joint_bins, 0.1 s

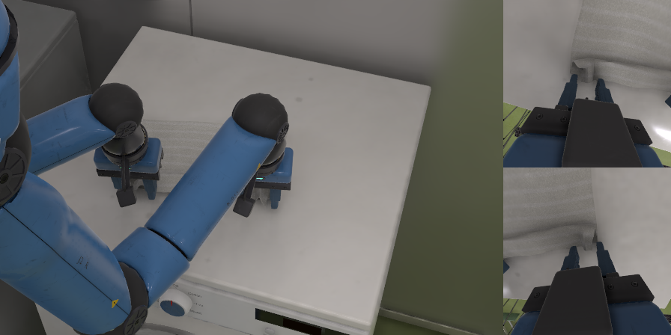R joints 17 11 95 7 -95 -29, 529 -330 874, 22 5 -98, 23 -97 0, 36. L joints -45 26 73 -11 -93 57, 486 -135 874, 21 5 -98, 23 -97 0, 36. Torso joints 726. Camera -246 -562 1820, 65 21 -73, 31 -95 1

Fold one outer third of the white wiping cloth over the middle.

127 128 127 127 128 128 97 128 128 128 129 129 128 98 128
